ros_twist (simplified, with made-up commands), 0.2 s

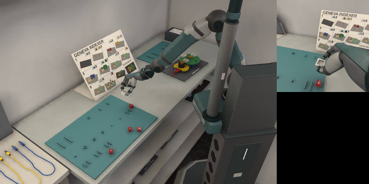R 205 562 106, -33 47 -82, 82 57 0, 14, tips 15 27 124, 15 67 125, 7 45 63. Base. Camera -938 656 960, 79 -12 -60, -15 -99 -1

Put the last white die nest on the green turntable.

twist: {linear: {x: 0.033, y: 0.004, z: 0.040}, angular: {x: 0.00, y: 0.00, z: -0.03}}
gripper: {position: 0.000}
thumb: {thumb_x: 0.000, thumb_y: 0.000, thumb_z: 0.000}
index: {index_x: 0.000, index_y: 0.000, index_z: 0.000}
middle: {middle_x: 0.000, middle_y: 0.000, middle_z: 0.000}
cmd_vel: {linear: {x: 0.000, y: 0.000}, angular: {z: 0.00}}
